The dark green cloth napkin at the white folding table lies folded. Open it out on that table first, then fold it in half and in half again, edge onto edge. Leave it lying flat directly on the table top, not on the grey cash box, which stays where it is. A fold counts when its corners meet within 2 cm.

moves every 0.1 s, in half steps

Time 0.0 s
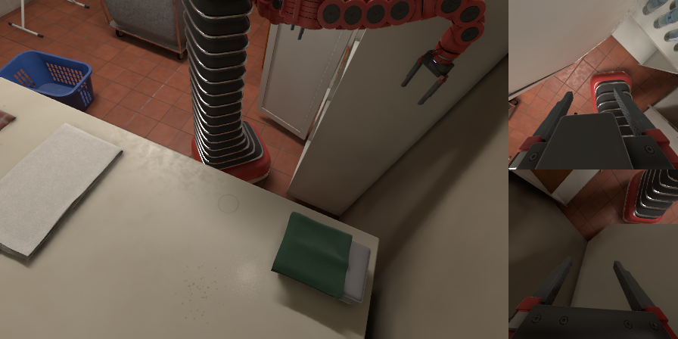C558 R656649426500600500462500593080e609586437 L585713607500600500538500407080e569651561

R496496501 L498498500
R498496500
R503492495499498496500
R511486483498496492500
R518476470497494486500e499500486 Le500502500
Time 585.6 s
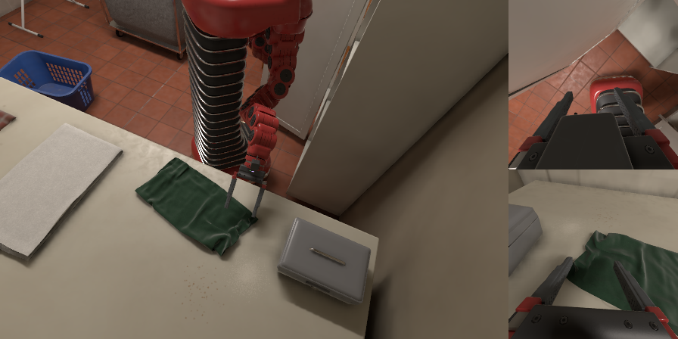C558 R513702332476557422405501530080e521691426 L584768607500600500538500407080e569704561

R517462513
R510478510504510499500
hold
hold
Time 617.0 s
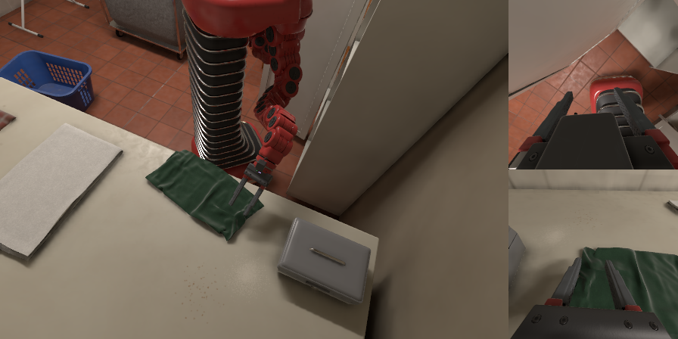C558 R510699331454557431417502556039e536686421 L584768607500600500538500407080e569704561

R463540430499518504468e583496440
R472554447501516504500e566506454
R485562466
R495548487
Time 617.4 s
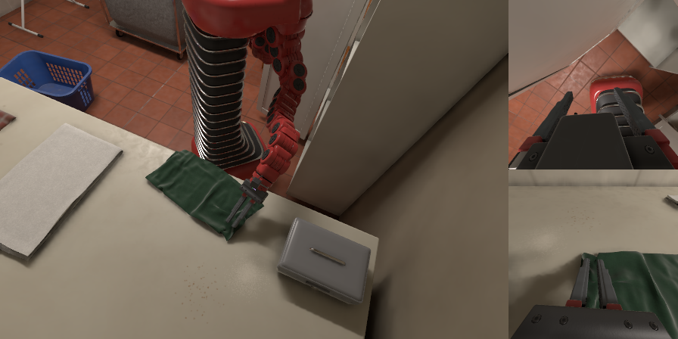C558 R506707322448557436422500563014e546686413 L585768607500600500538500407080e569704561

R497528495500500502500
R498514500
hold
hold
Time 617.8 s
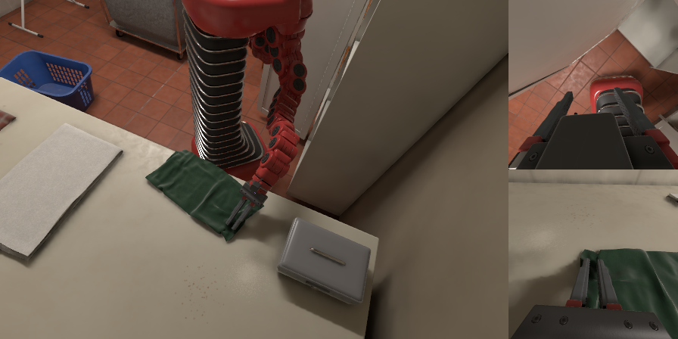C558 R506710322448557436422500563014e547688413 L584768607500600500538500407080e569704561

hold
R498500500
R498502500
R498504500
R498506500
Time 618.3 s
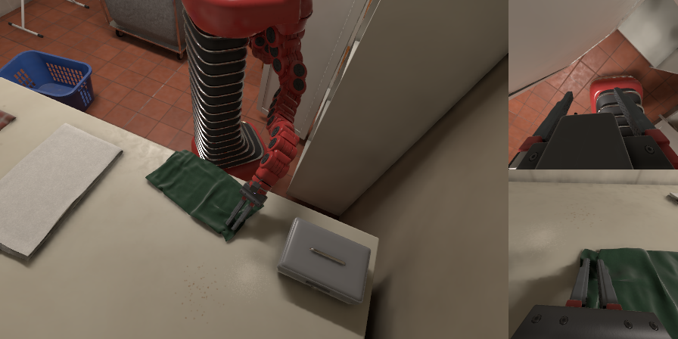C558 R506710322448557436422500563014e547688413 L585768607500600500538500407080e569704561

R498508502
R498508502
R498508502
R498506500
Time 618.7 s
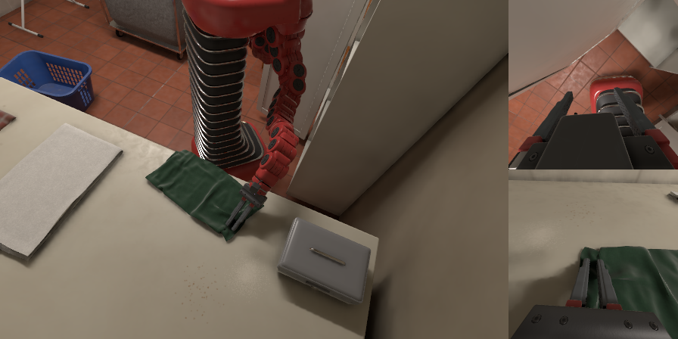C558 R506712322448557436422500563014e546689413 L585768607500600500538500407080e569704561

R498508500
R498498500
hold
hold
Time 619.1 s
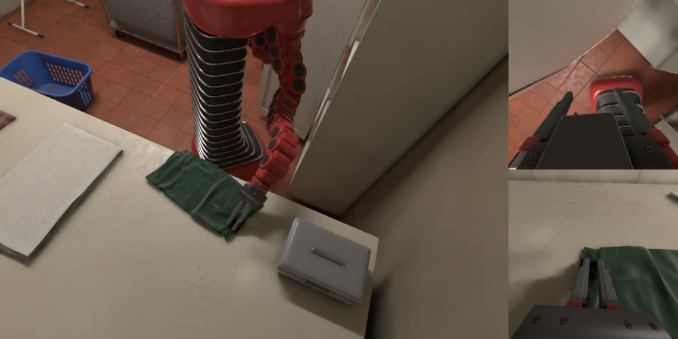C558 R506712322448556436422500563014e546689413 L585768607500600500538500407080e569704561

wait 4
R498500500
hold
hold
hold
R498500490498500500500
R497500478
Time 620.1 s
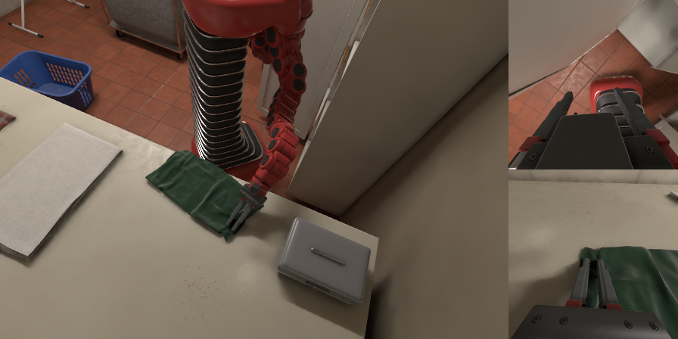C558 R505712322448556436422500563014e547689413 L585768607500600500538500407080e569704561

R500500469496500501500
R503500465496500503500
R501500467496502503500
R503500465496500503500
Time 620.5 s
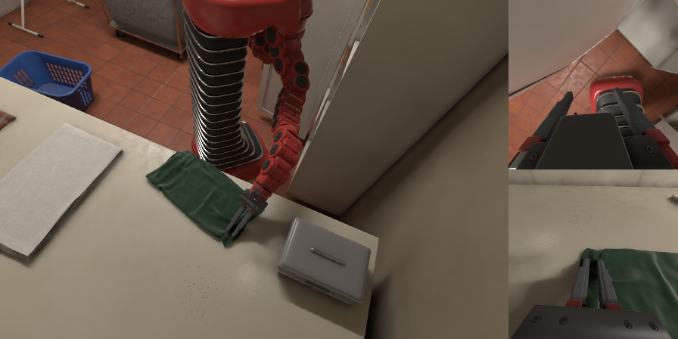C558 R506712317447555435422500563014e551685409 L585768607500600500538500407080e569704561

R501502475
R501500485
hold
hold
hold
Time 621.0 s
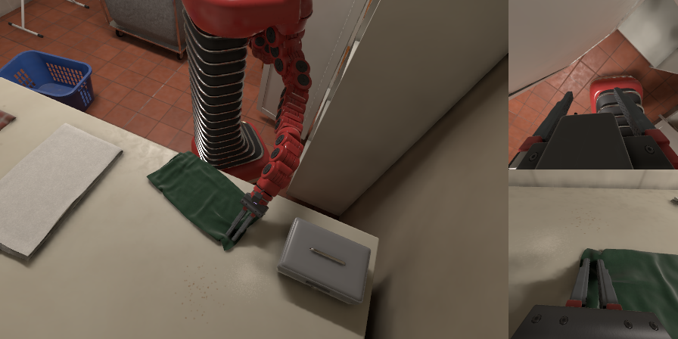C558 R506712314447553434422500563014e553683407 L585768607500600500538500407080e569704561

R501478506500500500540
R503456516500500498540
R514446540502496498540
R524448566501492496540e464514554
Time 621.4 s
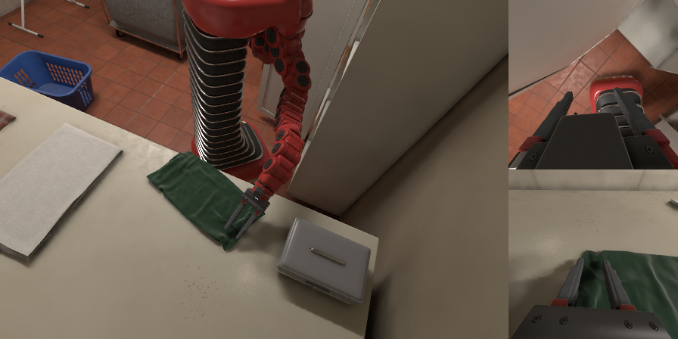C558 R507707317448554434422500563044e552683408 L585768607500600500538500407080e569704561

R538454586504488497540e443524571
R546460595505486497529e424520575
R549470590506484499500e421514562
R544482583508486498500e430512545
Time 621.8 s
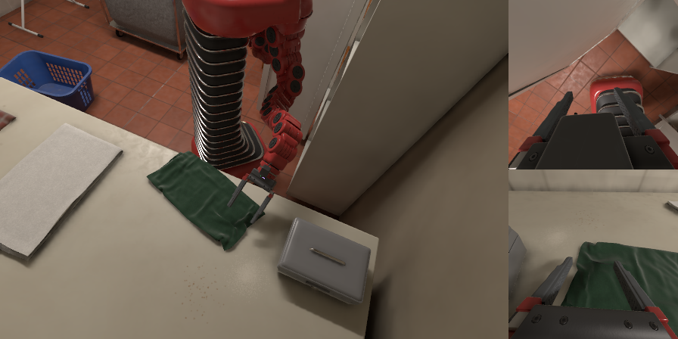C558 R514700331453555431418501557080e542686419 L584768607500600500538500407080e569704561

R533492560e455508530
Re478502513
R508498517
hold
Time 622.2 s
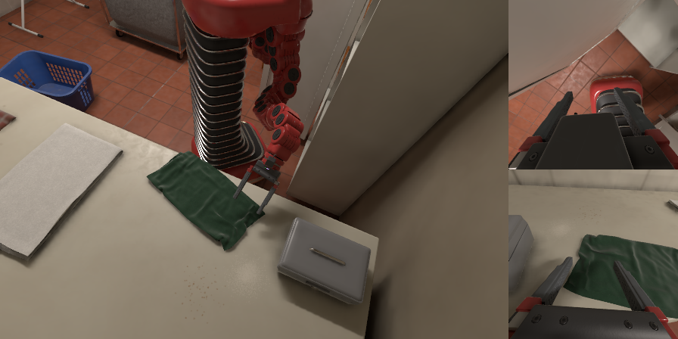C558 R517700336455557431416500555080e536687423 L584768607500600500538500407080e569704561

hold
hold
R496502499502484498460
R493506497504470497460
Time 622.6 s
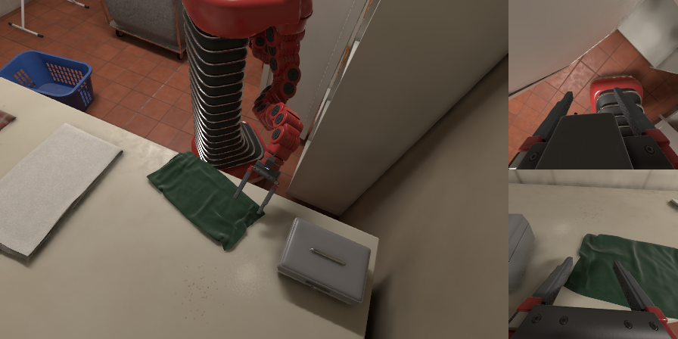C558 R517700336457558430415500552072e535687423 L585768607500600500538500407080e569704561

R489508494504458497460
R489508494503454495460
R489510496505452495460
R491512498505450495465
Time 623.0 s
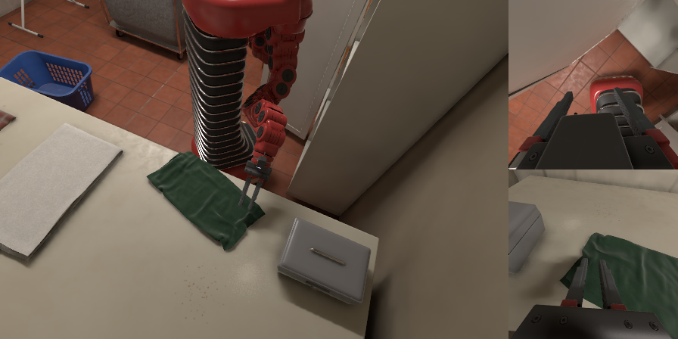C558 R516702335475560424405500531014e524688427 L584768607500600500538500407080e569704561

R493514497503450495500
R493518497503452495500
R492532500501466496500
R494544499
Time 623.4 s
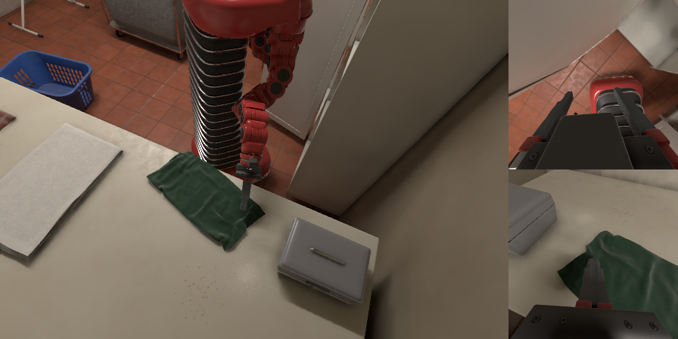C558 R515706335494562422400502509000e514690429 L584768607500600500538500407080e569704561

R496538501
hold
R496510503500498500500
hold
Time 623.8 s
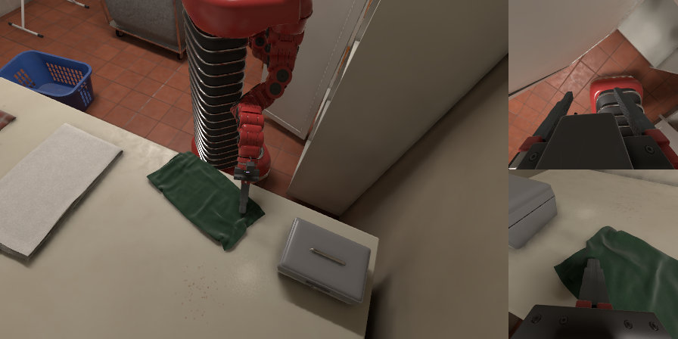C558 R515710335496562422400503507000e512693431 L584768607500600500538500407080e569704561

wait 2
R498498502
R498502502
R498504502
R498506500
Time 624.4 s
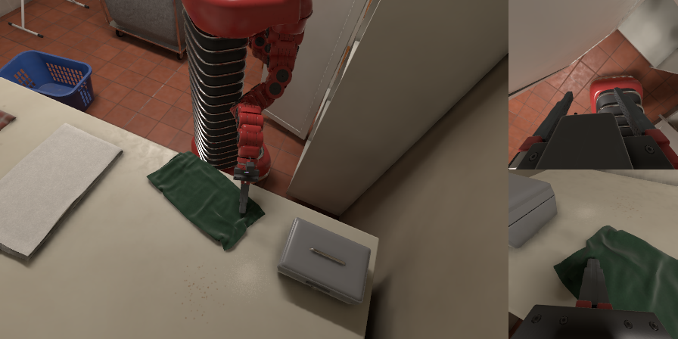C558 R515710335496562422400502506000e512693431 L584768607500600500538500407080e569704561

R500506500
R498506500
R498506502
R498506502
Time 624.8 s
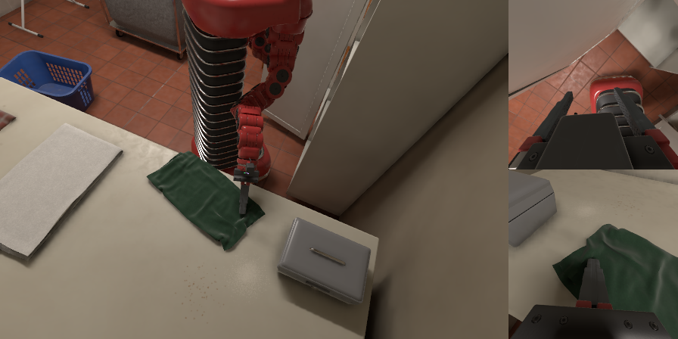C558 R515712335496562422400502506000e512694431 L584768607500600500538500407080e569704561

R498508502
R498510500
R498498500
hold
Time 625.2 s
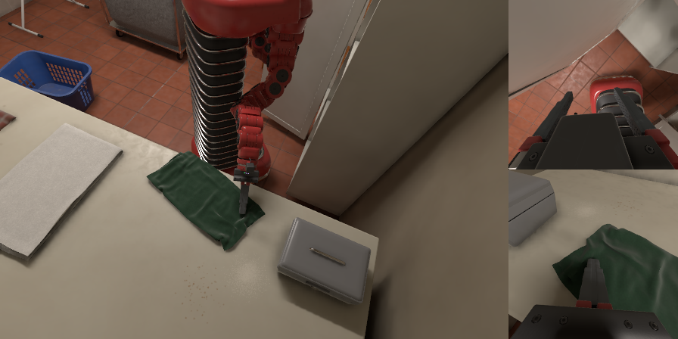C558 R515712335496561421400502506000e512695431 L584768607500600500538500407080e569704561

hold
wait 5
R498500502
hold
hold
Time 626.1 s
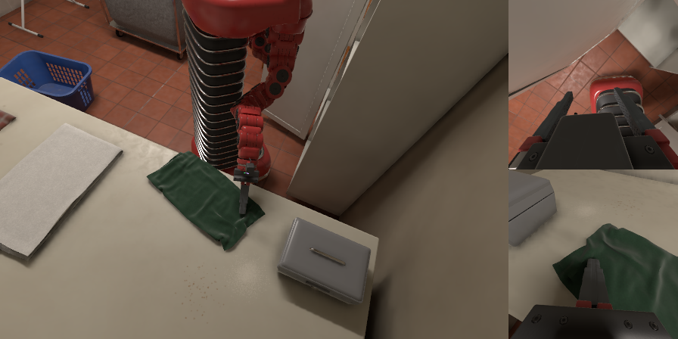C558 R515712335496562421400502506000e512694431 L584768607500600500538500407080e569704561

hold
R510500500500500500540
R520498500500500500540
R528498498500500500540
R530498498500500500540
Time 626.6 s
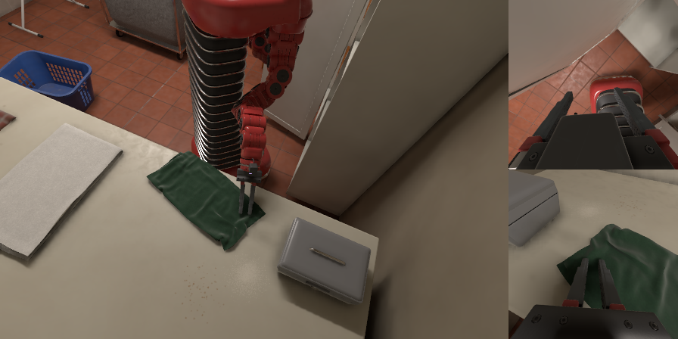C558 R518712335496562421400502506027e514694431 L584768607500600500538500407080e569704561

R528498498500500500540
R526498499500500500537
R522498499
R520500500
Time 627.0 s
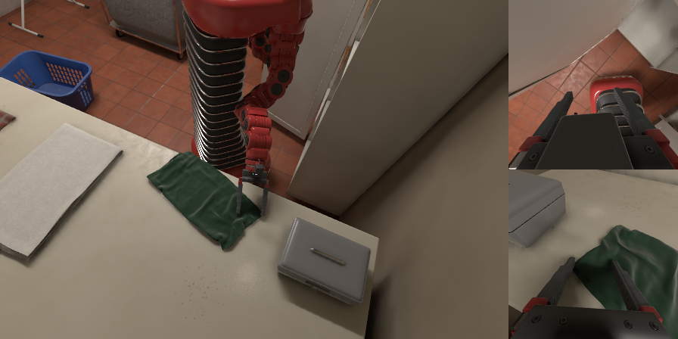C558 R522712334496562421400502507071e516695430 L584768607500600500538500407080e569704561

hold
R508500500502500500497
hold
hold
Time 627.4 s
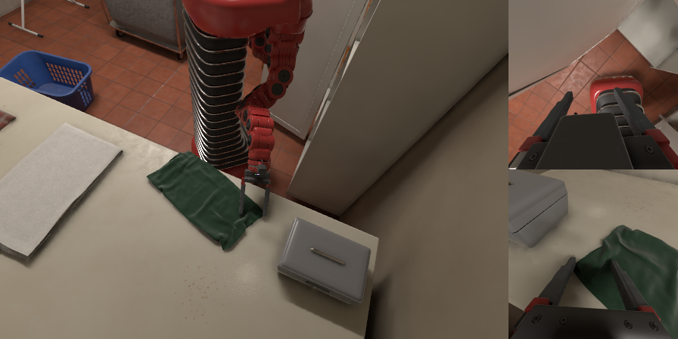C558 R524712334496562422400502507068e517694430 L584768607500600500538500407080e569704561

R498498502500500498500
hold
hold
R498500500500500498503
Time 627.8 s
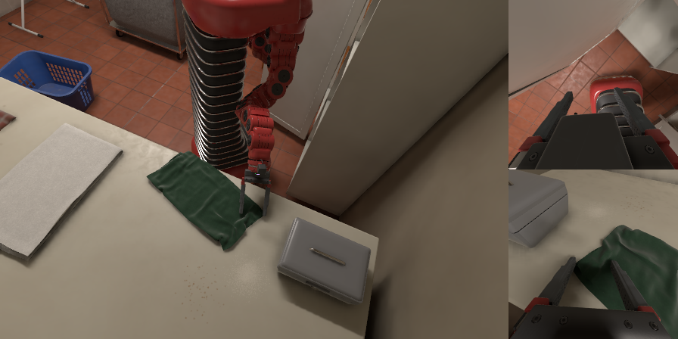C558 R524712334496562421400502507068e517695430 L584768607500600500538500407080e569704561

hold
hold
R496476501500498502510
R496454501501500504500
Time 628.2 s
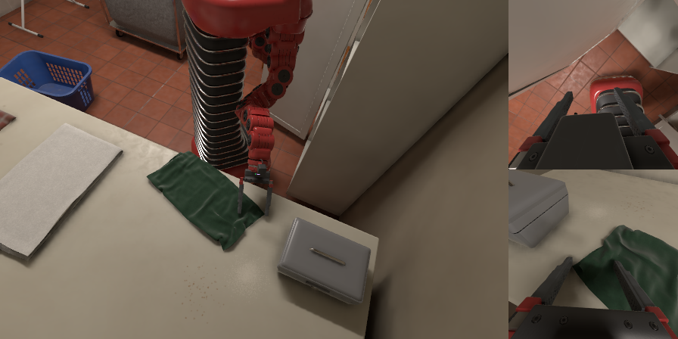C558 R524711334497562421400502506080e517694430 L585768607500600500538500407080e569704561

R494442501499512506500
R494448501497526505500
R494458501495536503500
R494464501494540501500
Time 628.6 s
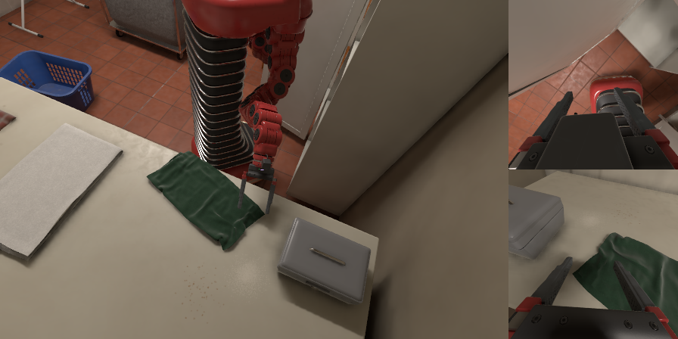C558 R524703334486560422402500518080e520689428 L584768607500600500538500407080e569704561

R495472503496532501500
hold
hold
hold
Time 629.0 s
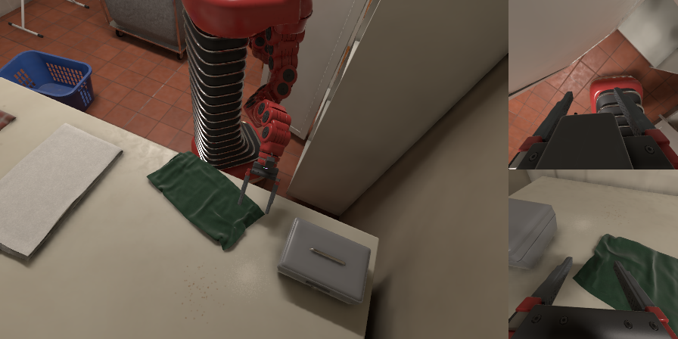C558 R523701334477559423404500529080e525687426 L585768607500600500538500407080e569704561

hold
R498498500
R496498503498502498500
R488492511492512491500
R479486519486522481500
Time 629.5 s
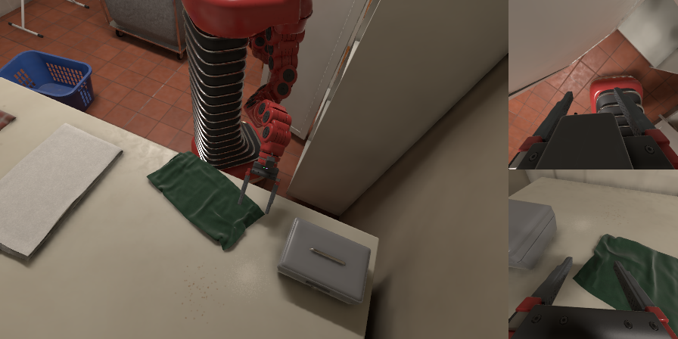C558 R523701335476559423405501530080e526688426 L584768607500600500538500407080e569704561

R471480527482530473500
R468478531479534470500
R466478532479536468500
R464478532477538468500
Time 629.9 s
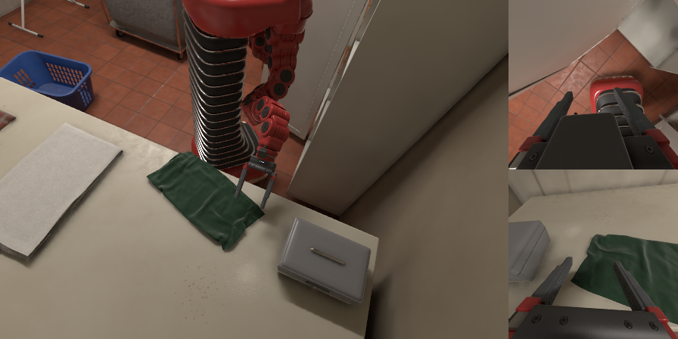C558 R519698339471555421412518545080e522689430 L584768607500600500538500407080e569704561

R464476532477538468500e491514514
R462478534477538468500
R462476534477538466500
R464478534477536466500
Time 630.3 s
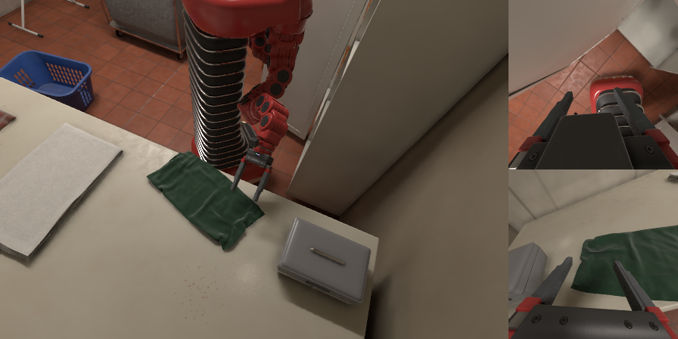C558 R514695344464550421427538557080e520691432 L584768607500600500538500407080e569704561

R460480535479538466500
R460482535479538468500
R462482534479538468500
R460484535479538468500
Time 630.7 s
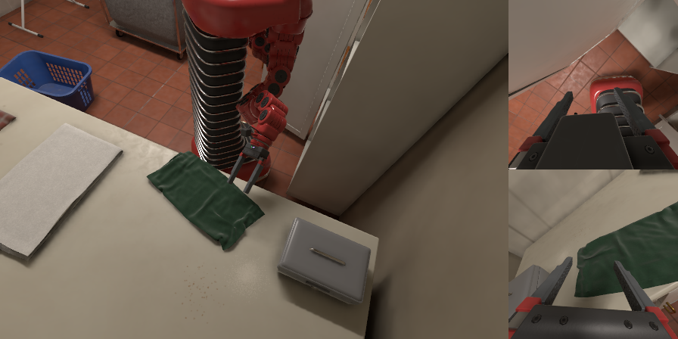C558 R509692348459548422444554563080e520692433 L584768607500600500538500407080e569704561

R460488533477536468500
R458486533475536468500
R458486533471534469500
R458486533469534470500
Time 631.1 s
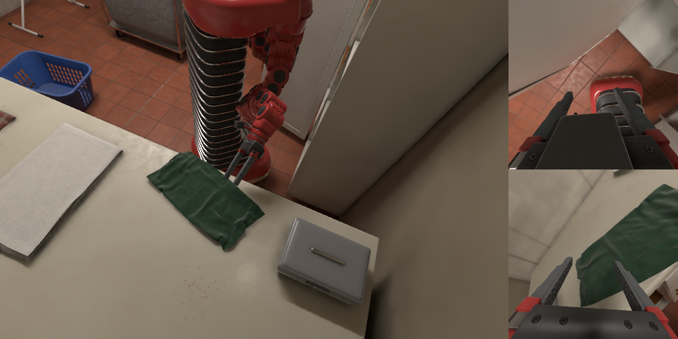C558 R503690354451545425470571563080e520694435 L584768607500600500538500407080e569704561

R456490534467532470500
R454490532467532470500
R452494533467532470500
R452494533468532472500
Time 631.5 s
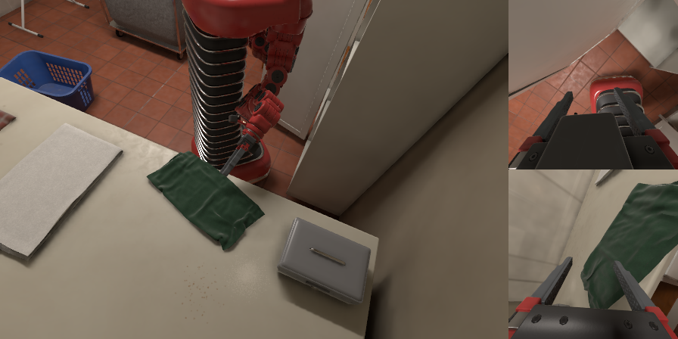C558 R496689359446541427492585553080e519698438 L584768607500600500538500407080e569704561

R452496533468532472500
R454496532468532472500
R454496532466532472500
R454494532466532472500
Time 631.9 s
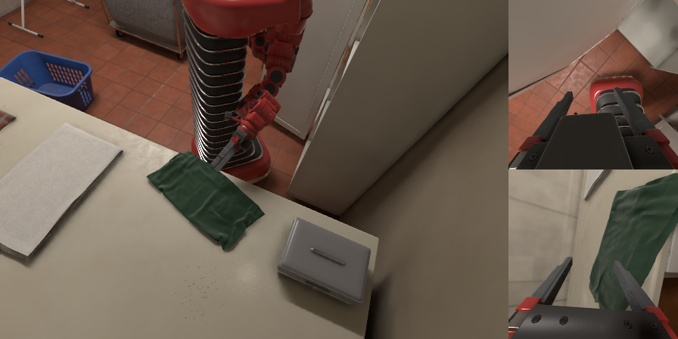C558 R489689363439537430513592537080e520702440 L584768607500600500538500407080e569704561

R454496534465530471500e511524506
R454496534467530470500
R452498535467532470500
R454498532468532472500
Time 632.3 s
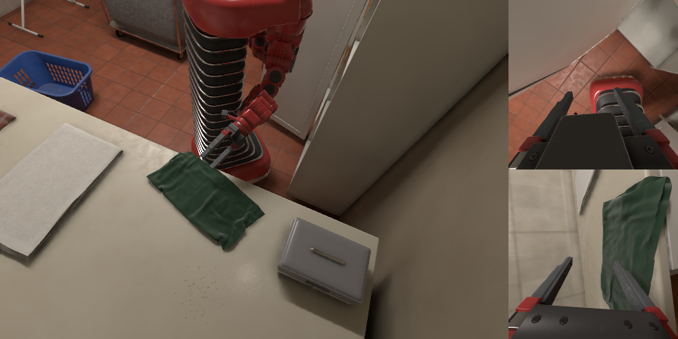C558 R483688368434534433532593517080e521705441 L584768607500600500538500407080e569704561

R454500532468532472500
R456502534468532472500e529520494
R456506534467532470500e546522486
R456508534465532471500e561524481
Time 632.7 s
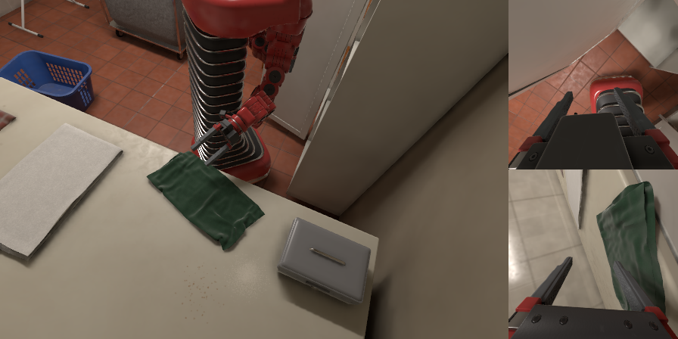C558 R476689373428533439546588494080e524708440 L584768607500600500538500407080e569704561

R458510533464528473500e560522485
R462512534462526475500
R464512532459524478500
R464514532457522478500
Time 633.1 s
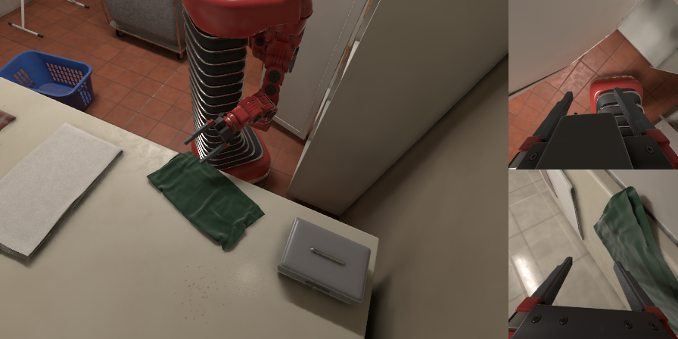C558 R470690378425532443556578470080e532711439 L585768607500600500538500407080e569704561

R463514530455522481500
R465514530455520481500
R465516530453520481500
R467518529453520481500
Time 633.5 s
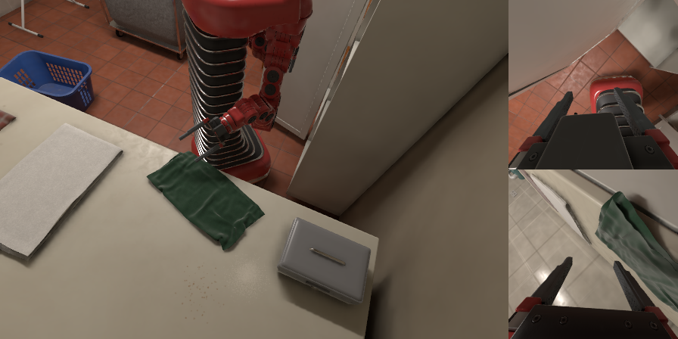C558 R465693382422527444559562448080e535715442 L584768607500600500538500407080e569704561

R466520532453520481500
R468522531455520481500
R468520531453520481500
R468522531453520479500
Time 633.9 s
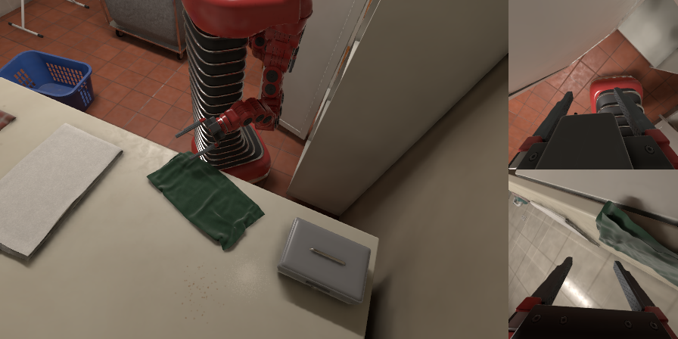C558 R461696386419522446558544431080e539719445 L584768607500600500538500407080e569704561

R468522531453520481500
R469522529457518480500
R478518521468514486500
R486510513
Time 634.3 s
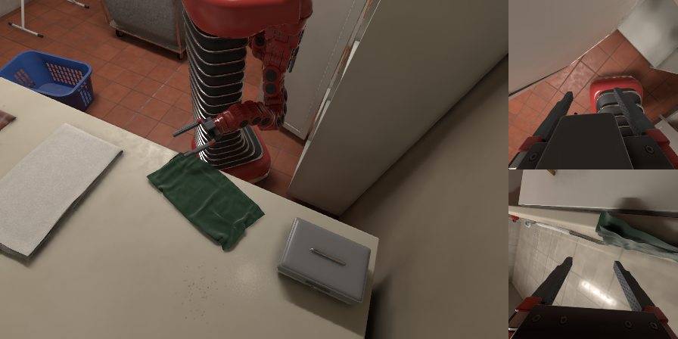C558 R456699391415518450553517417080e544720446 L585768607500600500538500407080e569704561

hold
R496500503
hold
hold
R503500504486504493460
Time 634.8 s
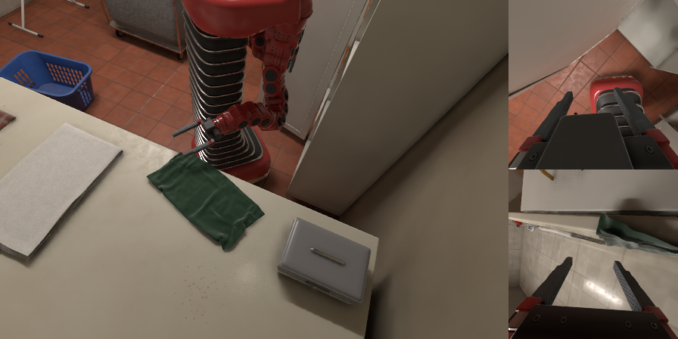C558 R456700392415517451552513415080e544721447 L584768607500600500538500407080e569704561

R508500507472506485460
R512502510459510480460
R514502509454510477460
R517504511452512477500
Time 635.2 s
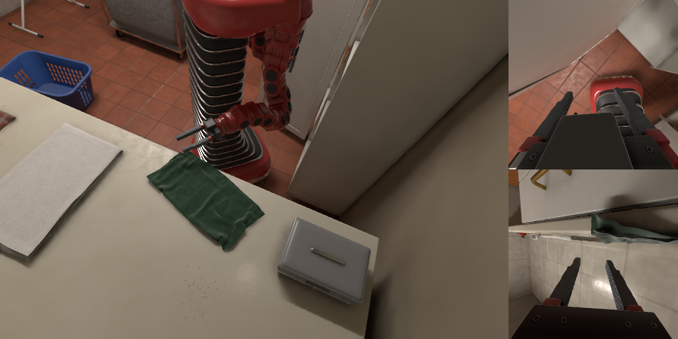C558 R457700393414516451548495413042e550719447 L584768607500600500538500407080e569704561

R517502511452512477500
R517504511452512477500
R516504509452510477500
R514506509452510477500
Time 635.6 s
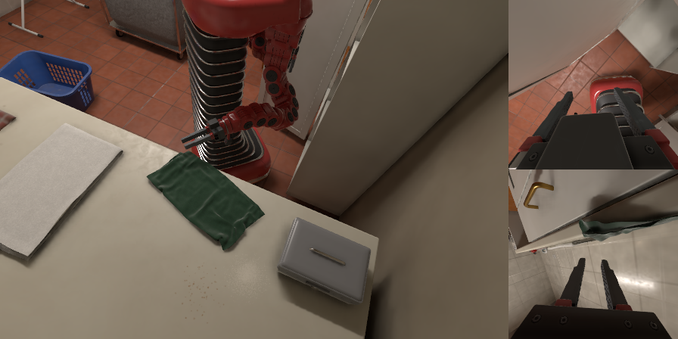C558 R460701394413515453541467415031e557715447 L585768607500600500538500407080e569704561

R514506509452510475500e540476508
R514508509452512475500e532486508
R516510507452512475500e525500511
R516510507452512477500e519508512
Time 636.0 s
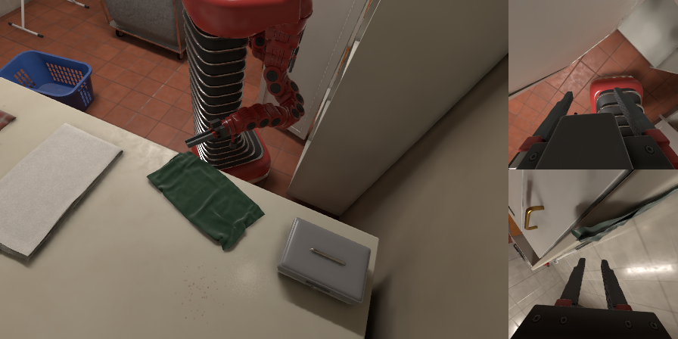C558 R463702395412514454530442424031e563713448 L585768607500600500538500407080e569704561

R517510505452510477500e515514515
R519512504452508477500e513516516
R519514502452508477500e515514515
R519516502452508477500e512520518
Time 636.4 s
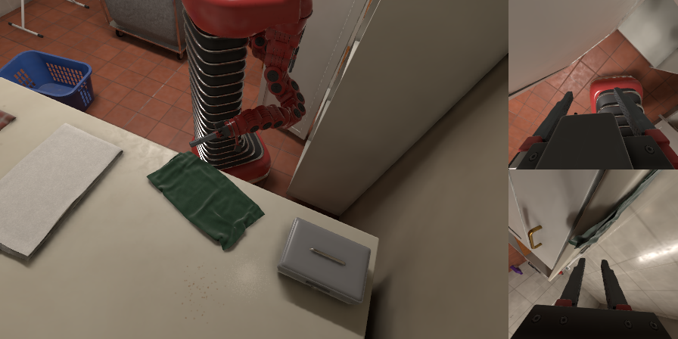C558 R466704396412513455519422440031e565715450 L585768607500600500538500407080e569704561

R518516500450508478500e513518516
R520518500450508478500e515516515
R520520498450508478500
R520520498450508478500
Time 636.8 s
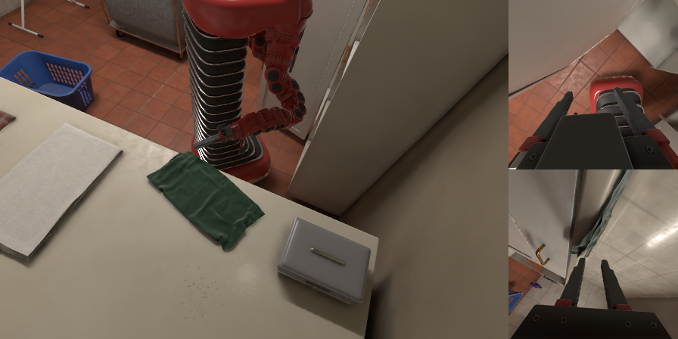C558 R469707396411512456507408462031e568717453 L585768607500600500538500407080e569704561

R520520498450506478500
R520520498450506478500
R518520498452506477500
R514514497466506483500
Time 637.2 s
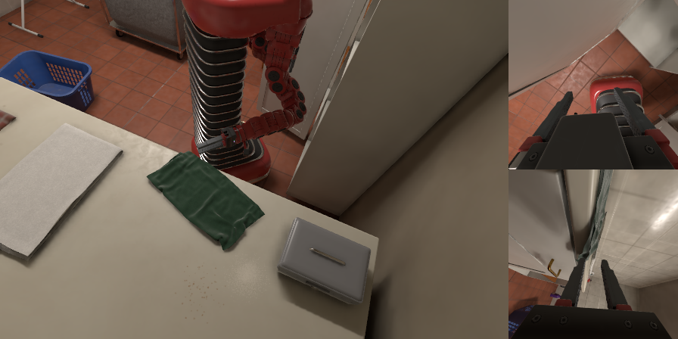C558 R473710395411510456495401487031e569720455 L585768607500600500538500407080e569704561

R506508499480504490500
hold
hold
R498500500
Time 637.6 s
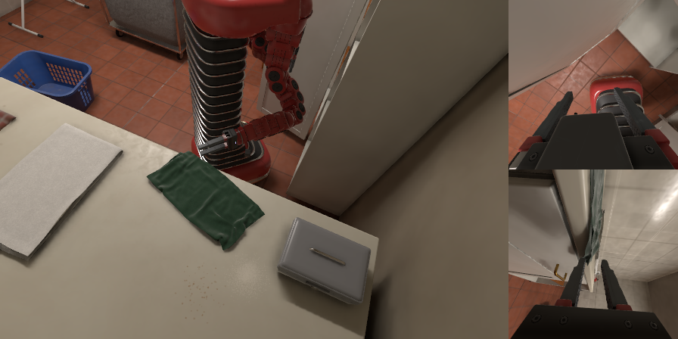C558 R474711395410510457491401496031e569722456 L585768607500600500538500407080e569704561

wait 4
R498500500
hold
hold
R498500500
hold
hold
R489498494
R480498490
